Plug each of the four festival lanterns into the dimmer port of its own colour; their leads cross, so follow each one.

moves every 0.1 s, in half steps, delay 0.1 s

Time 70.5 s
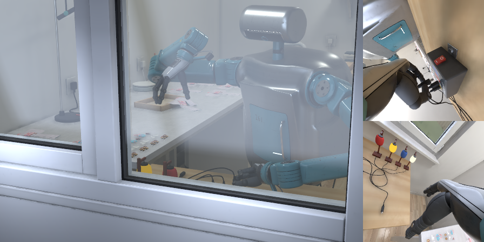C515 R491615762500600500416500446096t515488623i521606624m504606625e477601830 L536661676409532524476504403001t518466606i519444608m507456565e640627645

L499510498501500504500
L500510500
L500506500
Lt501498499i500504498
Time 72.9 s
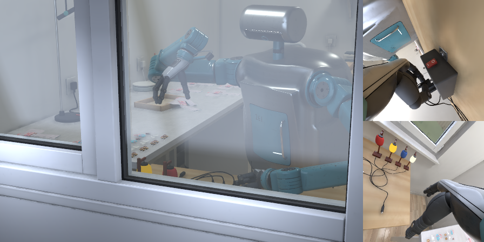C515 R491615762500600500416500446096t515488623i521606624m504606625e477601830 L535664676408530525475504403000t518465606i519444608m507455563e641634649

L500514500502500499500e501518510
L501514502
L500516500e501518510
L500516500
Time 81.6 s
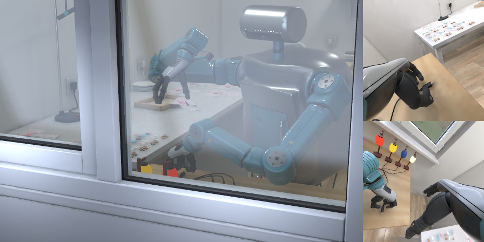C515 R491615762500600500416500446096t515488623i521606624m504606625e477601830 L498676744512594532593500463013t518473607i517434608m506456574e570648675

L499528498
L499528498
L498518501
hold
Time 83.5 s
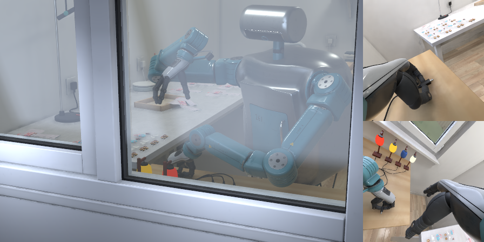C515 R491615762500600500416500446096t515488623i521606624m504606625e477601830 L498681744512594531593500463002t518467606i519443608m506456574e572650676

L500492500t500497499i501504499m500500497
L500486500t500498499i501503499m500500497
L502480499t500499500m500500497
L502480499m500500497
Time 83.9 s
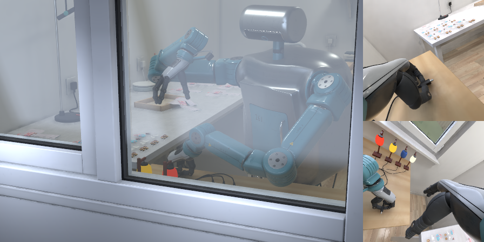C515 R491615762500600500416500446096t515488623i521606624m504606625e477601830 L498679744512594531593500463001t518466606i519444608m506456570e571649676

L500480500
L500480500t500499499
L500480500
L500486500
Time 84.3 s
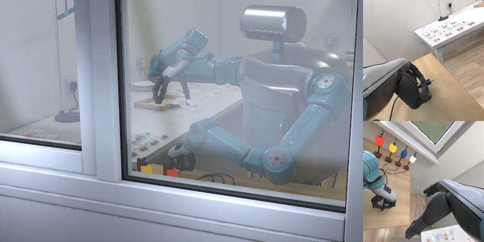C515 R491615762500600500416500446096t515488623i521606624m504606625e477601830 L498675744512594531593500463001t518466606i519444608m506456567e570648675

hold
L500498500
hold
hold
L511486482495508510500m500500501
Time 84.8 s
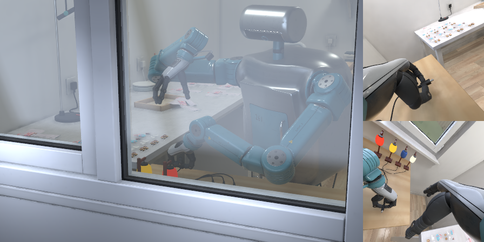C515 R491615762500600500416500446096t515488623i521606624m504606625e477601830 L498673744512594531593500463001t518466606i519444608m506456567e570647675

L519472462490516520500t500498499m500500499
L524464450487518525500i500504498
L523464453487518525500m500500498
L521466453487520525500e532478450
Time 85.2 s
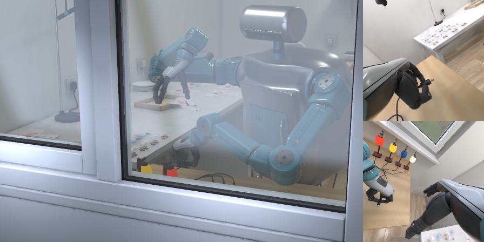C515 R491615762500600500416500446096t515488623i521606624m504606625e477601830 L502668736501597524588510453001t518466606i519444608m506456567e574645669

L521466453487520525500t501497498m500499498
L520468452487520525500
L522468451487518525500
L523468453489518525500t500498499
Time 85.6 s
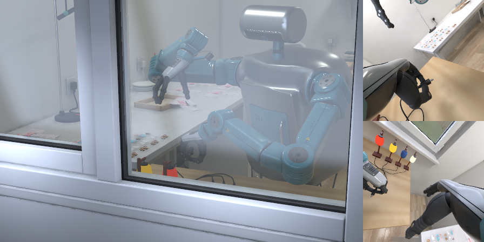C515 R491615762500600500416500446096t515488623i521606624m504606625e477601830 L505661726486598515577521440001t518466606i519444608m506455565e581641659

L525466454489520525500
L525466454487520525500
L523470455487518525500
L523478459487518525500
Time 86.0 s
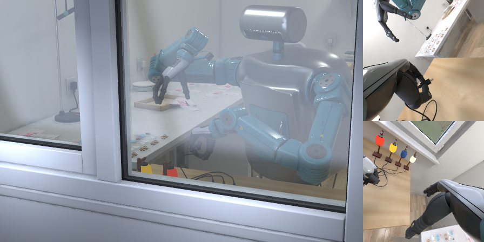C515 R491615762500600500416500446096t515488623i521606624m504606625e477601830 L510653716469595510564528428002t518466606i519444608m506455564e591637651

L526488462488518523500
L526492464488518523500
L526494464488516523500
L527494466488516523500
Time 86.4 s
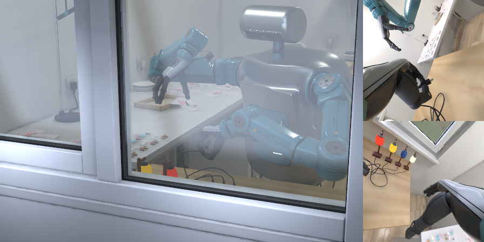C515 R491615762500600500416500446096t515488623i521606624m504606625e477601830 L515650708454589506548531418002t518466606i519444608m506455564e603633645

L528494464488518523500
L526494464488518523500
L526492464488516523500
L524494465488516523500
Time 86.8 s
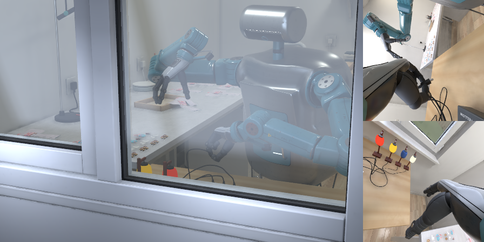C515 R491615762500600500416500446096t515488623i521606624m504606625e477601830 L520649700441580506533530411002t518466606i519444608m506455564e615630642

L524496465488518523500
L524496465488518523500
L526496464488518523500
L524496465489518525500
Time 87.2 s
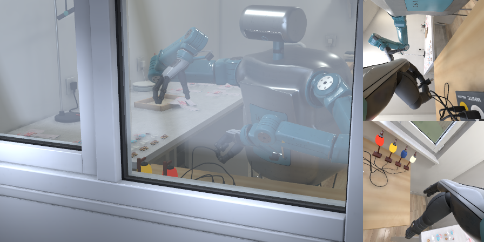C515 R491615762500600500416500446096t515488623i521606624m504606625e477601830 L525647693429570508516527405002t518466606i519444608m506455564e626627642

L523496467488516523500
L515496481492510515500
hold
hold
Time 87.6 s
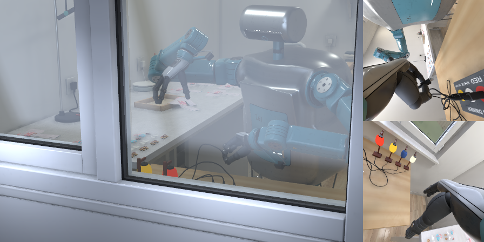C515 R491615762500600500416500446096t515488623i521606624m504606625e477601830 L529646688421560510504522403002t518466606i519444608m506455564e634625643

hold
hold
hold
L517504486496508508500
L533508471491514518500e540482506
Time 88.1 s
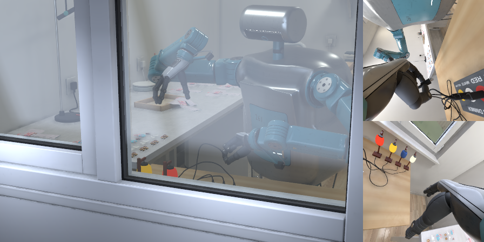C515 R491615762500600500416500446096t515488623i521606624m504606625e477601830 L529646688421560511503522403002t518466606i519444608m506455564e634625643

L539510464488516523500
L537508465488516523500
L535508464488516523500
L535508464488516523500t499498499
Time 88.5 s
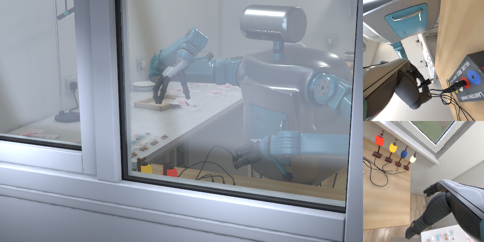C515 R491615762500600500416500446096t515488623i521606624m504606625e477601830 L537647681414548516489514402002t518466606i519444608m506455564e643621644

L535508464488518523500e524496509
L531510467490516522500e520510510
L519520479494510514500i501505497e511526513
L506530492t500496498m500500499e502538514
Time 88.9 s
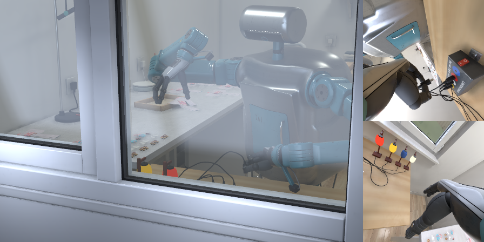C515 R491615762500600500416500446096t515488623i521606624m504606625e477601830 L544649674410536523477504403001t518466606i519444608m506455564e648620646

L499534498t500497498e497544516
L497536499t500498499i501504498e495546516
L497536497e495544518
L499534498m500500501e495542518
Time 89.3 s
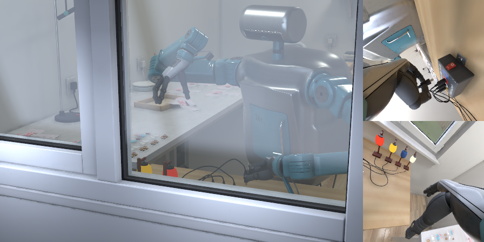C515 R491615762500600500416500446096t515488623i521606624m504606625e477601830 L543656673409535524476503403001t518466606i519444608m506455564e648629649

L499522498
hold
hold
hold
L500504500e500510506
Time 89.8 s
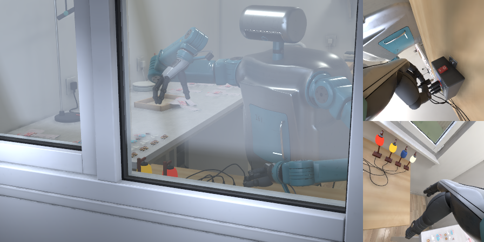C515 R491615762500600500416500446096t515488623i521606624m504606625e477601830 L543660673409535523476503403001t518466606i519444608m506455564e648635652

L500508500501500502500
L499510498503500503500e499524515
L499512498503500503500
L502510499503500503500e499526515
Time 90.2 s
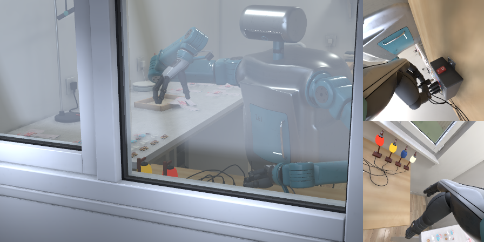C515 R491615762500600500416500446096t515488623i521606624m504606625e477601830 L543661673409534524476504403001t518466606i519444608m506455564e647637654

L502508499
L500506500501500502500
hold
hold
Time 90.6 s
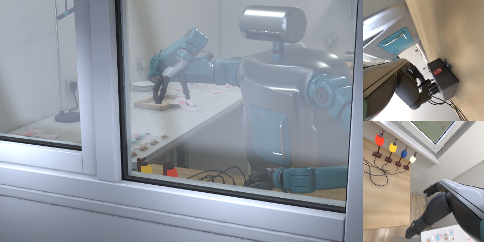C515 R491615762500600500416500446096t515488623i521606624m504606625e477601830 L543662672408532524476505403001t518466606i519444608m506455564e647641656

hold
L500502500e498512507
L498504501
L498506501e495518512
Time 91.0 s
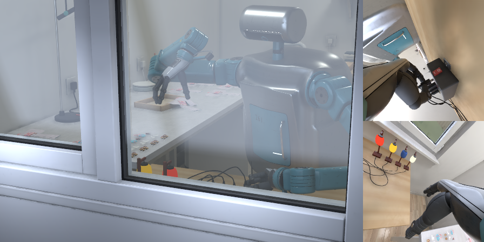C515 R491615762500600500416500446096t515488623i521606624m504606625e477601830 L543663672408531524476504403001t518466606i519444608m506455564e647642656

L500506500
L503506501
hold
L500502500t501497499
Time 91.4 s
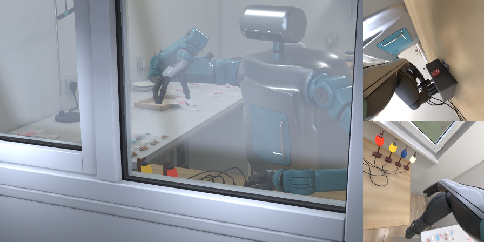C515 R491615762500600500416500446096t515488623i521606624m504606625e477601830 L544664673408532524476504403001t517466606i519444608m506455564e647644658

Li501505497m500500499
Lt501496498i501506496
Lt502492496i502510494
Lt502487493i503514491
Lt502486493
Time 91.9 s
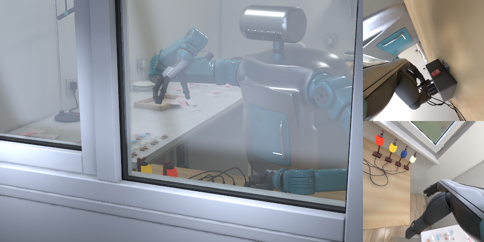C515 R491615762500600500416500446096t515488623i521606624m504606625e477601830 L544664673408532524476504403001t517465606i519444608m506455564e647644658

Lt502485492i502515490
L500502500t502487494i503514492m500500499
L498506501t502485493i503515491
L500508500
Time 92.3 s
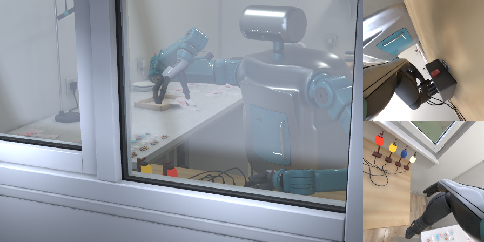C515 R491615762500600500416500446096t515488623i521606624m504606625e477601830 L544664673408532524476504403001t517465606i519444608m506455563e647644658

L500510500i503515490
L499510498
L499512498
L499514498
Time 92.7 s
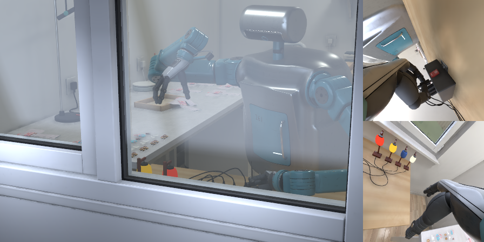C515 R491615762500600500416500446096t515488623i521606624m504606625e477601830 L543665673408531524476504403000t516465606i519445608m506455563e646645658

L501516497
hold
hold
hold
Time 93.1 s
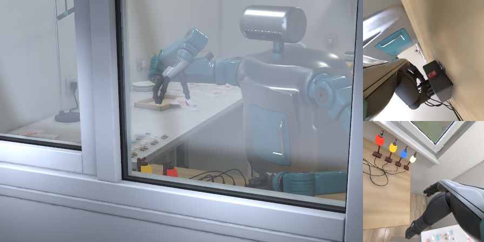C515 R491615763500600500416500446096t515488623i521606624m504606625e477601830 L544666673408531524476505403000t516465606i519445608m506455563e646645659

L499508498
Lt504489494i502512492
L499504498t504491496i502510494
L499500498t503493497i501509495
L499500498t503494498i500508496
L499498498t502495498i499507496
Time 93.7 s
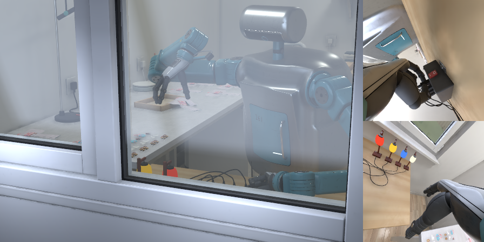C515 R491615762500600500416500446096t515488623i521606624m504606625e477601830 L543665673408532524476505403000t518465606i521444608m506455563e646645659

L499494498t502496498i501506497
L498494501t501497498i500505497
L498494501t500497499i500504498m500500501
hold
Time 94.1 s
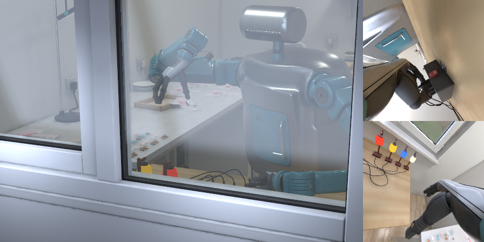C515 R491615762500600500416500446096t515488623i521606624m504606625e477601830 L543665672408532524476504403001t519466606i519445608m506455563e646645658

hold
Lt500496498i501504497
Lt500497499i501503498
L500500500t500499499i500501499
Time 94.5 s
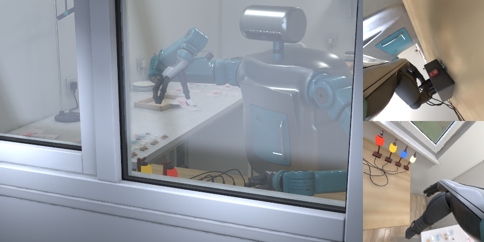C515 R491615762500600500416500446096t515488623i521606624m504606625e477601830 L543665672408531524476504403002t520466607i519444608m506455563e646645658

Lt500501500i500499500
Lt500502500
Li500498500
Lt499503500i499498500
Lt499506501i499493500m500501502
Lt499506500i499492500m500501505
Lt499502499m500501507
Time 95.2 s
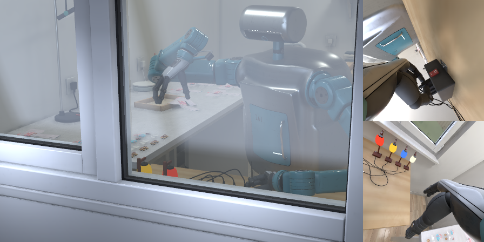C515 R491615762500600500416500446096t515488623i521606624m504606625e477601830 L543665672408531524476504403010t519472607i518439608m506456565e646645658

Lm500501507
Lm500500506
L500502500t499499500
L502502499i500500499
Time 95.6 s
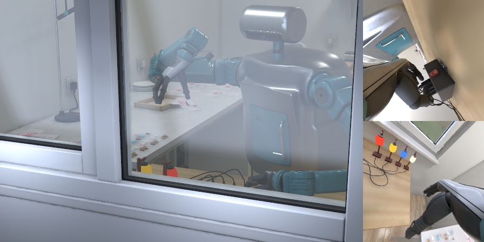C515 R491615762500600500416500446096t515488623i521606624m504606625e477601830 L543665672408532524476504403012t518473606i517434608m506457573e646645658

L510498497e506504506
L518492496
L522490495e514502512
L523490493
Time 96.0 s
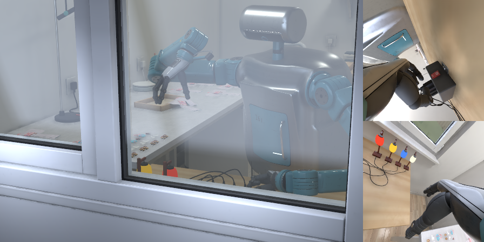C515 R491615762500600500416500446096t515488623i521606624m504606625e477601830 L546664672408532524476504403012t517472606i517434607m506456574e648645659

L527488485e516498510
L530484476e515500508
L531482471e512506511
L530478469t500503500i500497500
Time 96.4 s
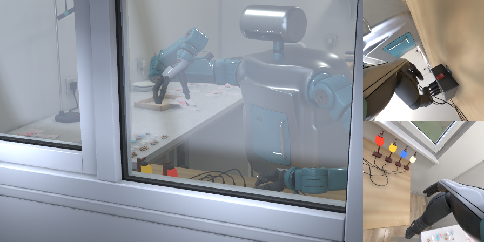C515 R491615762500600500416500446096t515488623i521606624m504606625e477601830 L552661668408532524476504403012t517472606i517434607m506456574e651645661

L524464465t499509501i499491500e503492497
L518450463t500503500i500497500e494498494
L516444464t499506500i499494500
L514444464t500502499i500498500
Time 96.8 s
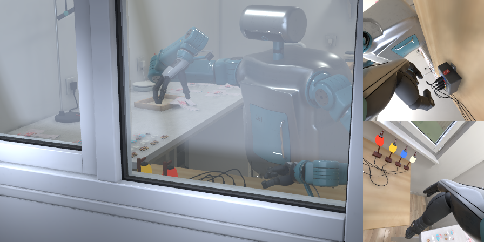C515 R491615762500600500416500446096t515488623i521606624m504606625e477601830 L557653661408532524476504403021t517478607i517428608m506456574e652645661

L509442470t499508502i499492502
L505442475t500502500i500498500
L502444479t499506504i499494504
L500446479i499497501
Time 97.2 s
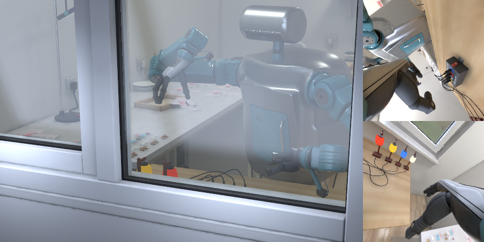C515 R491615762500600500416500446096t515488623i521606624m504606625e477601830 L558641655408532524476504403029t516483607i516423608m506456574e651640657

L497446478t499508508i499492509e492468475
L496448480t499509512i499492514
L496468489t499515513i500486514
Lt499517509i501484507
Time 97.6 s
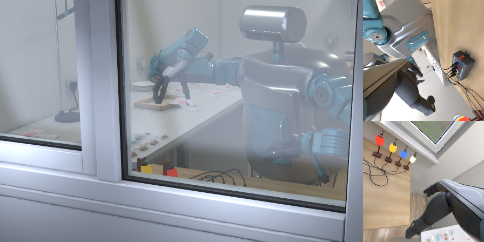C515 R491615762500600500416500446096t515488623i521606624m504606625e477601830 L558630650408532524476504403043t515493618i515412621m506456574e649634652

Lt503516502i501485500
Lt501509499i500490498
Lt500506499
hold
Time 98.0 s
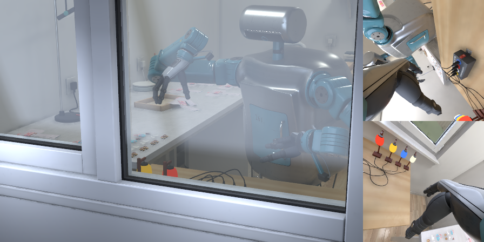C515 R491615762500600500416500446096t515488623i521606624m504606625e477601830 L558629650408532524476504403069t516510623i515395624m506456574e648634652

hold
hold
hold
hold
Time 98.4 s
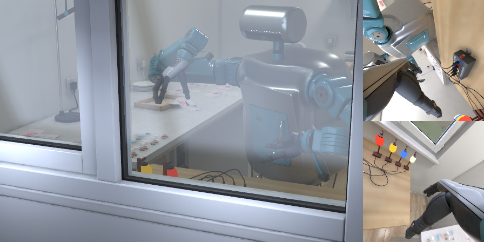C515 R491615762500600500416500446096t515488623i521606624m504606625e477601830 L558629650408532524476504403072t515512623i515394624m506456574e648634652

hold
hold
hold
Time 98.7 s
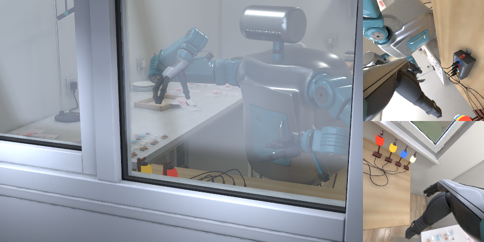C515 R491615762500600500416500446096t515488623i521606624m504606625e477601830 L558629650408532524476504403072t515512623i515394624m506456574e648634652

hold
hold
hold
hold
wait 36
done
